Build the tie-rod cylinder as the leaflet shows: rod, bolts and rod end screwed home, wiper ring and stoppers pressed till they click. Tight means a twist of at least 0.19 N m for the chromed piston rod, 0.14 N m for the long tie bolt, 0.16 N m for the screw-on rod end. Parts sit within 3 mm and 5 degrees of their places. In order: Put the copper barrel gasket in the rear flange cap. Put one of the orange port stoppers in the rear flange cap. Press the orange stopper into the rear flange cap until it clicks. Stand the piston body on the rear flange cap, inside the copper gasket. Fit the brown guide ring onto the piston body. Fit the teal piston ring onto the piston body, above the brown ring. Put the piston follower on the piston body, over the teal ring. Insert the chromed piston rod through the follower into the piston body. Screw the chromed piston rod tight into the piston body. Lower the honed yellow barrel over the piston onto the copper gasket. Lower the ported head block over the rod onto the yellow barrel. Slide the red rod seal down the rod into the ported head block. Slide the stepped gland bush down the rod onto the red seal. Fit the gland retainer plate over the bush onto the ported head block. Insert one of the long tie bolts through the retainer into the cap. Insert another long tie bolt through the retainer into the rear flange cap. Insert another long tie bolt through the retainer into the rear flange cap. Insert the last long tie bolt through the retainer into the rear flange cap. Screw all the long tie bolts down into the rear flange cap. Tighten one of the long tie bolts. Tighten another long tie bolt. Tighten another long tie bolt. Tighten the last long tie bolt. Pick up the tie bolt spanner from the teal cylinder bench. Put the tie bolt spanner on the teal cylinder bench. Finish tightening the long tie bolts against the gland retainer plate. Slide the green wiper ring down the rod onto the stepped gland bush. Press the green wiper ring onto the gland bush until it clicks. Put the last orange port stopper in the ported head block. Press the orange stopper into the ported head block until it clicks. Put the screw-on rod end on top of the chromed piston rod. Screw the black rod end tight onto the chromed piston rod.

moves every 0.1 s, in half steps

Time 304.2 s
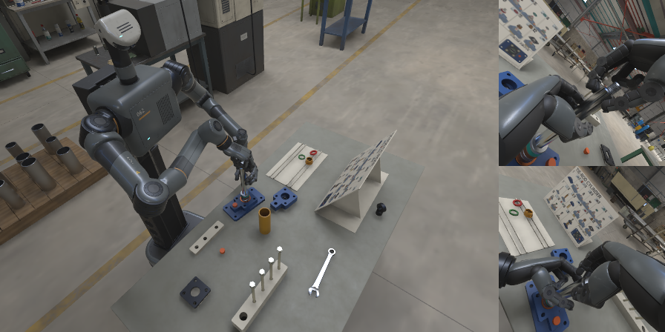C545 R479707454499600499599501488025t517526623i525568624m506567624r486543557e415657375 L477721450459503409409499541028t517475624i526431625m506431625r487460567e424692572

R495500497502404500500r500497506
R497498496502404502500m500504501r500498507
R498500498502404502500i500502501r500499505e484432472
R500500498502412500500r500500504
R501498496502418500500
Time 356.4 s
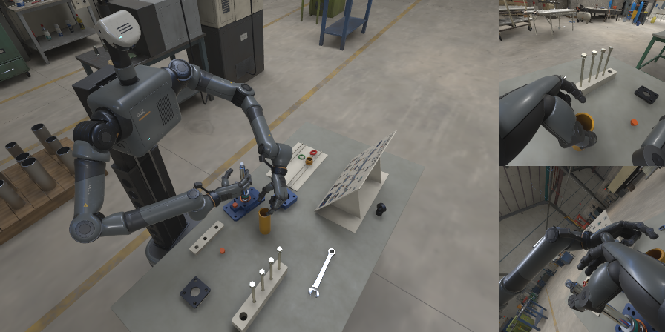C545 R475704442526501597596499474050t517513624i527580625m506580624r487541567e358686373 L500725416441577474451492587038t516491623i527417625m506456575r487460566e480668530

R500502498 L502500500
R499502496
hold
R500500500
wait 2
L502516502
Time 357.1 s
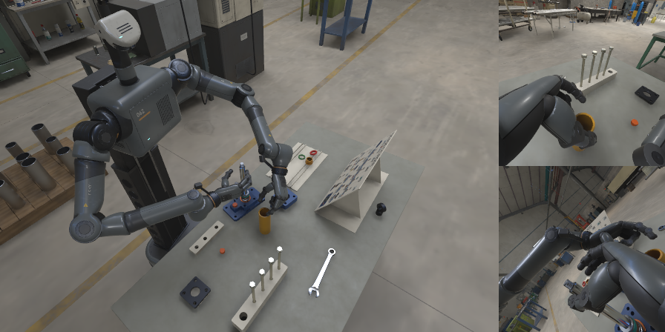C545 R475704442526501596596499474050t517513624i527580625m506580624r487541567e358686373 L500725416441577474451492587038t516491623i527417625m506456575r487460566e480668530

L502532502
L502534500
L502524500
L500522502
L498522502
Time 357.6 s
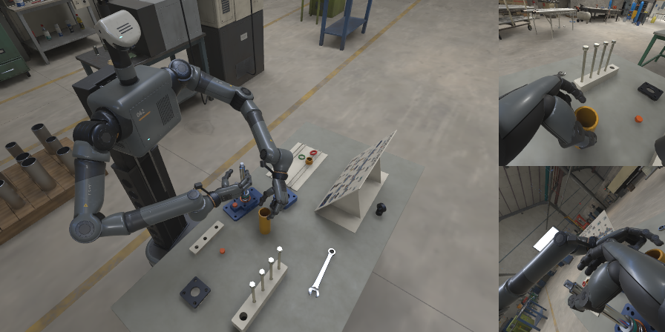C545 R475704442526501596596499474050t517513624i527580625m506580624r487541567e358686373 L500732416441577474451492587038t516491623i527417625m506456575r487460566e478671528

L500516502
L500510500
hold
L500502500
L500500500
hold
